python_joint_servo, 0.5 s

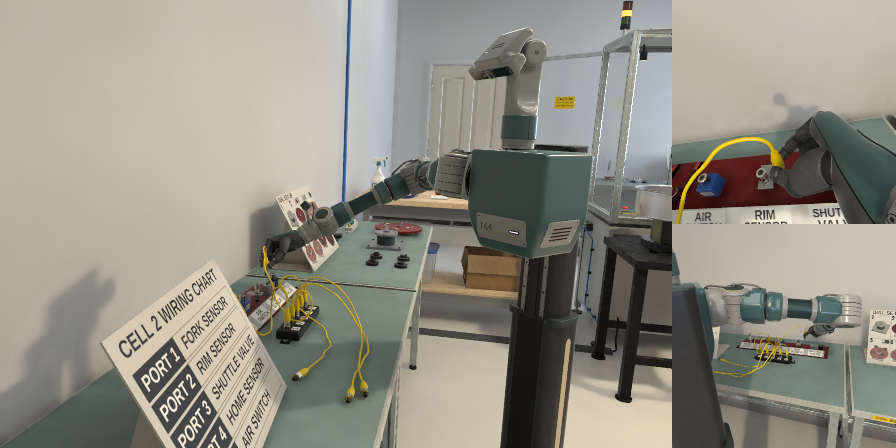R joints 99 119 -125 91 141 -9 1, 350 -632 117, 66 36 -66, 48 -87 1, 2, tips 16 35 124, 16 59 126, 7 45 62, -10 43 56, -22 42 51. Torso joints 736. Base. Camera 1013 789 535, -53 -83 -18, -85 53 3
arm.servo_j([1.722, 2.074, -2.176, 1.589, 2.468, -0.155, 0.009])
arm.gripper.move(0.002)
arm.move_thumb(0.016, 0.035, 0.124)
arm.move_index(0.016, 0.059, 0.126)
arm.move_middle(0.007, 0.045, 0.062)
arm.move_ring(-0.010, 0.043, 0.056)
arm.move_little(-0.022, 0.042, 0.051)
torso.move(0.736)
base.move(0.000, 0.000, 0.000)

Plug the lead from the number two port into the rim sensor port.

arm.servo_j([1.662, 1.976, -2.194, 1.633, 2.465, -0.006, 0.056])
arm.gripper.move(0.000)
arm.move_thumb(0.018, 0.052, 0.118)
arm.move_index(0.019, 0.041, 0.119)
arm.move_little(-0.021, 0.041, 0.051)
